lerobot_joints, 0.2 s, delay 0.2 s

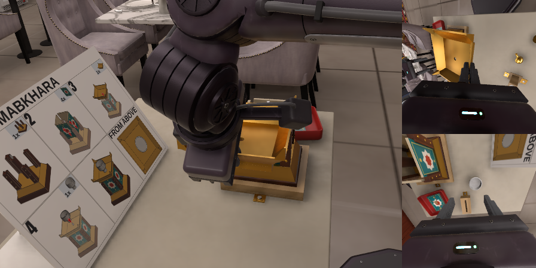R joints 127 -5 -133 64 -64 53 -115, 578 -13 957, 0 0 -100, 100 4 0, 70. L joints -4 113 7 100 -72 60 116, 417 358 997, 2 -62 -79, -2 79 -62, 2. Torso joints 605. Camera 296 763 1296, 31 -79 -53, -94 -32 -8
{"right_j1.pos": 127.0, "right_j2.pos": -5.1, "right_j3.pos": -133.5, "right_j4.pos": 64.2, "right_j5.pos": -63.7, "right_j6.pos": 52.6, "right_j7.pos": -114.9, "right_grip.pos": 64, "left_j1.pos": -3.5, "left_j2.pos": 113.4, "left_j3.pos": 7.1, "left_j4.pos": 99.6, "left_j5.pos": -71.9, "left_j6.pos": 59.7, "left_j7.pos": 115.7, "left_grip.pos": 2, "t1.pos": 605.2}

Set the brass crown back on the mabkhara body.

{"right_j1.pos": 121.3, "right_j2.pos": -7.9, "right_j3.pos": -135.5, "right_j4.pos": 57.0, "right_j5.pos": -63.7, "right_j6.pos": 52.2, "right_j7.pos": -117.8, "right_grip.pos": 68, "left_j1.pos": -3.5, "left_j2.pos": 113.2, "left_j3.pos": 7.0, "left_j4.pos": 99.5, "left_j5.pos": -71.9, "left_j6.pos": 59.8, "left_j7.pos": 115.6, "left_grip.pos": 0, "t1.pos": 606.2}
